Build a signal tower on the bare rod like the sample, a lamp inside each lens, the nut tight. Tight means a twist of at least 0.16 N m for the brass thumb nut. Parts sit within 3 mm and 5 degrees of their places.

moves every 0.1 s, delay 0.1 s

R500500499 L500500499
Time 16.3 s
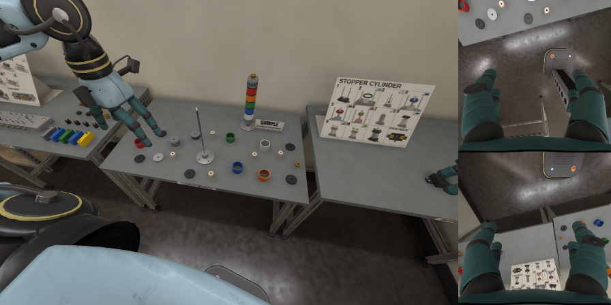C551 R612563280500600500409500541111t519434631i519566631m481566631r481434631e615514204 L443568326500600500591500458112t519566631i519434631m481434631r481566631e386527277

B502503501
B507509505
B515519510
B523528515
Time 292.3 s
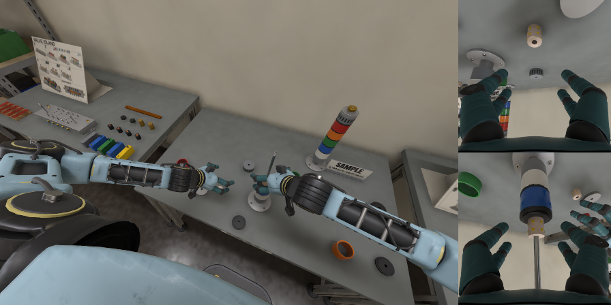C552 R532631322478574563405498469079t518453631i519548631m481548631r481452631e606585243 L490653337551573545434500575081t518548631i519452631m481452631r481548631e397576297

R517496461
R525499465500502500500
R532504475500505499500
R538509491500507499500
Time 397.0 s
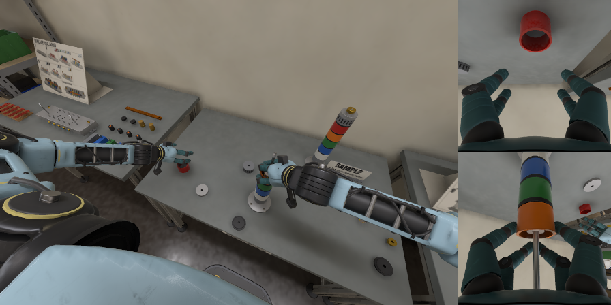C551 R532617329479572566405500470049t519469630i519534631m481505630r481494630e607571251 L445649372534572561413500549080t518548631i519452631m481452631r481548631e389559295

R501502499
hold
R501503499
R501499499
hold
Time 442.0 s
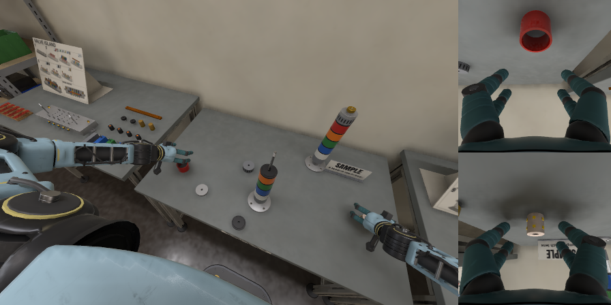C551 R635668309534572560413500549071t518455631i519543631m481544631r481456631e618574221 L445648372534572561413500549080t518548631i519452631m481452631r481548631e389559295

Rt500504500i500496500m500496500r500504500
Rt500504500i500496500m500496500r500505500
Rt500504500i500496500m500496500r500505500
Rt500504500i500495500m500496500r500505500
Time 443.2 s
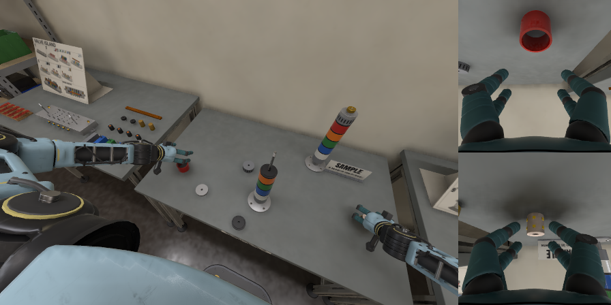C551 R635668309534572560413500549039t518473632i519528632m481530632r481472631e618574221 L445648372534572561413500549080t518548631i519452631m481452631r481548631e389559295

Rt500506500i500494500m500494500r500506500
Rt500506500i500494500m500494500r500506500
Rt500506500i500494500m500494500r500506500
Rt500506500i500494500m500494500r500506500
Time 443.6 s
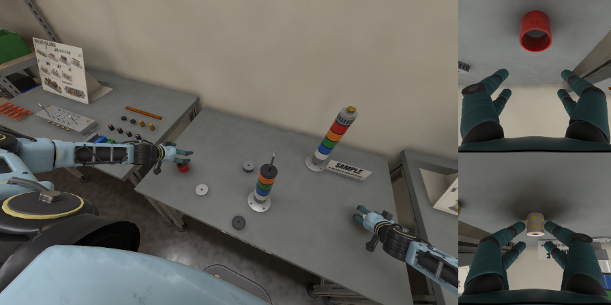C551 R635668309534572560413500549024t518480632i519521632m481523632r481479631e618574221 L445648372534572561413500549080t518548631i519452631m481452631r481548631e389559295

Rt500502500i500498500m500494500r500506500
Ri500499499m500494499r500506499
Rm500494500r500506500
Rm500494500r500505500
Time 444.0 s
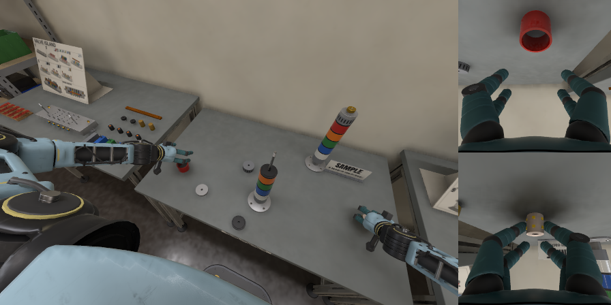C551 R635668309534572560413500549022t518482632i519520632m481517631r481485631e618574221 L445648372534572561413500549080t518548631i519452631m481452631r481548631e389559295

Rm500495500r500505500
Rm500494500r500505500
Rm500494500r500505500
Rm500495500r500505500
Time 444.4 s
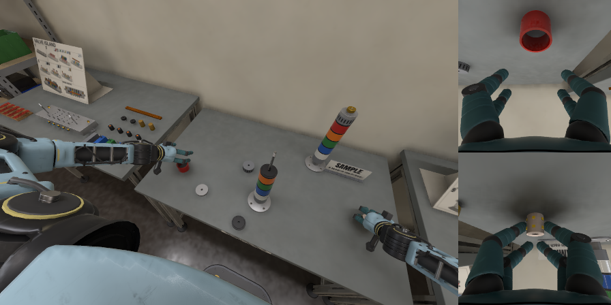C551 R635668309534572560413500549022t518482632i519521631m481510631r481491631e618574221 L445648372534572561413500549080t518548631i519452631m481452631r481548631e389559295

Rt500505498i500495498m500497498r500503498
Rt500510497i500488496m500491495r500509495
Rt500514495i500481493m500484491r500516491
Rt500514495i500479492m500483491r500517491
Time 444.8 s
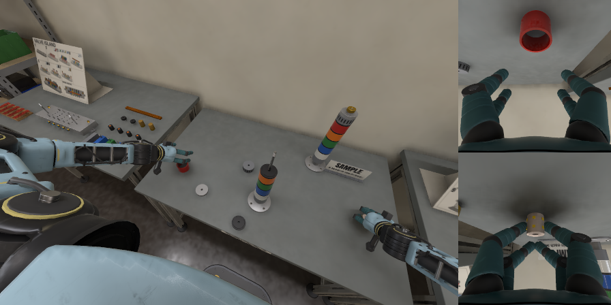C551 R635668309534572560413500549020t518483631i519520631m481507631r481494630e618574221 L445648372534572561413500549080t518548631i519452631m481452631r481548631e389559295

Ri500478492m500483491
hold
hold
Ri500479492
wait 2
R500496499
R500492499
R500483499
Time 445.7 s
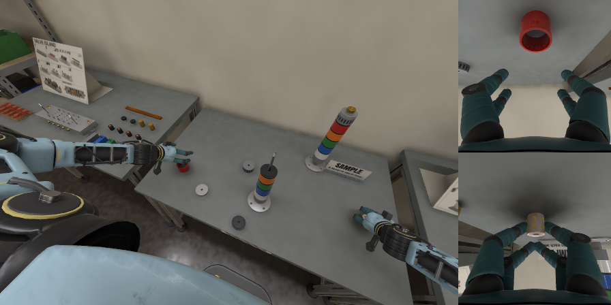C551 R635668309534572560413500549019t518484631i519520631m481506630r481495630e618574221 L445648372534572561413500549080t518548631i519452631m481452631r481548631e389559295

R499475499
R496465500500499500500e508477491
R490458501500497500500
R481456503500494500500
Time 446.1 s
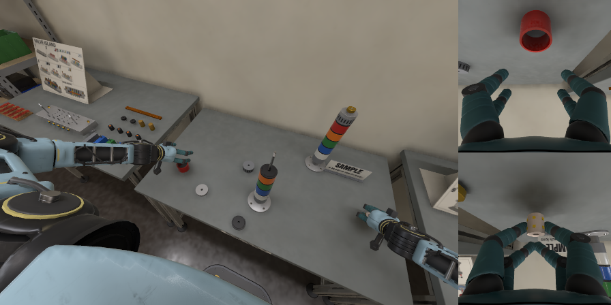C551 R634661309534572560413500549019t518484631i519520631m481506630r481495630e620570219 L445648372534572561413500549080t518548631i519452631m481452631r481548631e389559295

R474458504500491501500
R468461505500489501500
R466462506500488500500
R464463506500488500500
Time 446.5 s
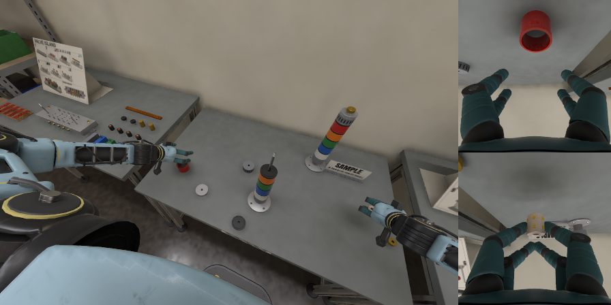C551 R627647310529572563409500542019t518484631i519520631m481506630r481495630e622562214 L445649372534572561413500549080t518548631i519452631m481452631r481548631e389559295

R464464506500489500500
R464466506500489500500
R464466506500489500500
R464466507500488500500
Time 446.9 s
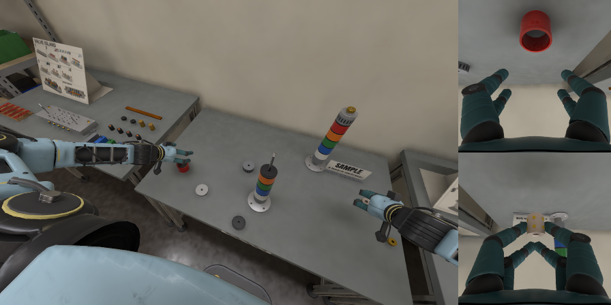C551 R613634312520572566404501528019t518484631i519520631m481506630r481495630e623558212 L445649372534572561413500549080t518548631i519452631m481452631r481548631e389559295

R464465507500488501500e501487504
R465465507500488501500
R465465506500489500500
R465465506500489500500
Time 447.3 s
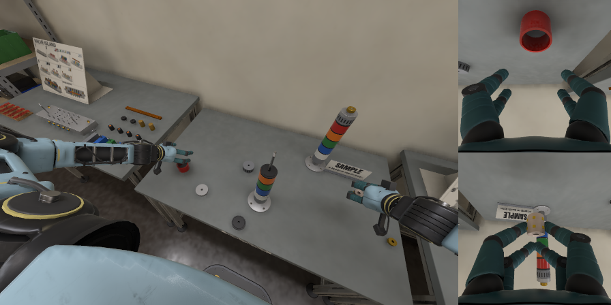C551 R601622315511573568401500515019t518484631i519520631m481506630r481495630e623553212 L445649372534572561413500549080t518548631i519452631m481452631r481548631e389559295

R464465507499489500500
R464464507499488501500
R464464507499488500500
R465464506500488500500
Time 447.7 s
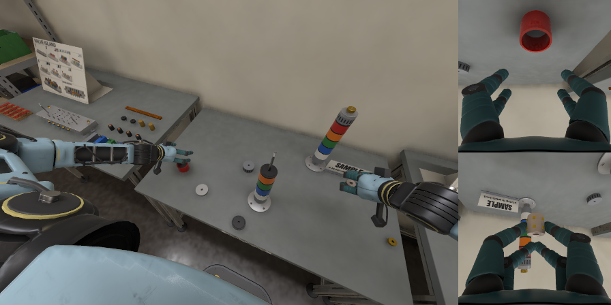C551 R589611318502573568400500502019t518484631i519520631m481506630r481495630e623550216 L445648372534572561413500549080t518548631i519452631m481452631r481548631e389559295

R465464505500489500500
R465464506500489501500
R465465506500489501500e497483517
R465464506500488501500
